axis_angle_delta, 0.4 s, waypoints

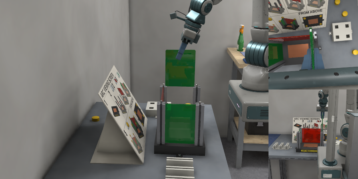R 436 173 325, 37 -1 -93, -4 -100 0, 4. Base. Camera 495 1586 619, 9 -95 -30, -100 -9 -2

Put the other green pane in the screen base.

position: 0.0 0.1 -1.1; rotation: 0.99 -0.11 -0.06 0.1; gripper: 0.0
base: 0.0 0.0 0.0
